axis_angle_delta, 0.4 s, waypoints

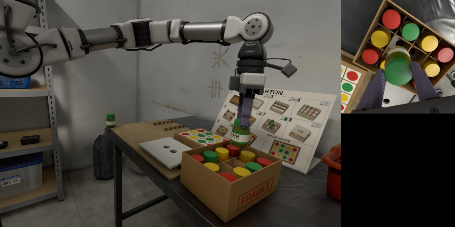R 724 -298 195, 0 0 -100, -73 -68 0, 40. Base. Camera 300 -546 302, 58 79 -22, 81 -58 6

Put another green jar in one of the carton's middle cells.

position: -0.1 -0.2 -5.2; rotation: -0.88 -0.33 -0.34 0.1; gripper: 0.0
